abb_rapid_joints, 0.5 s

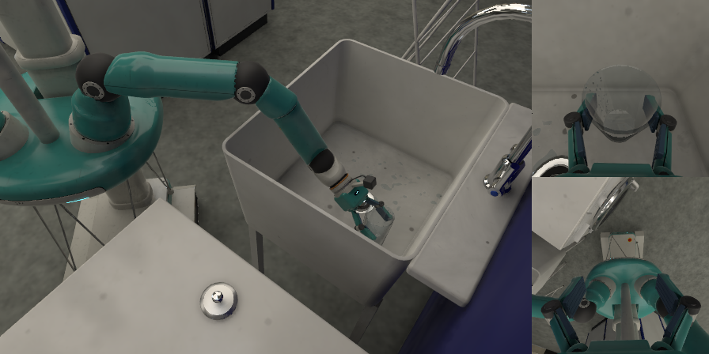R joints -48 28 57 -14 110 45, 371 16 644, 0 0 -100, 0 -100 0, 96. L joints 77 64 66 126 36 -155, 333 827 92, 65 58 -49, 67 -74 1, 67. Torso joints 468. Camera 811 516 980, -61 3 -79, 10 99 -4
T_ROB_R: MoveAbsJ [-48.5,27.9,56.9,-14.0,109.9,45.4], vmax, fine, tool0;
T_ROB_R: g_MoveTo 96.0;
T_ROB_L: MoveAbsJ [77.4,64.5,66.2,125.7,36.4,-154.9], vmax, fine, tool0;
T_ROB_L: g_MoveTo 67.0;
Set_torso [467.7];

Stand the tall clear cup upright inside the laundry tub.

T_ROB_R: MoveAbsJ [-48.5,28.0,56.7,-14.0,110.0,45.4], vmax, fine, tool0;
T_ROB_L: MoveAbsJ [77.4,67.4,63.2,126.3,36.1,-156.3], vmax, fine, tool0;
T_ROB_L: g_MoveTo 57.9;
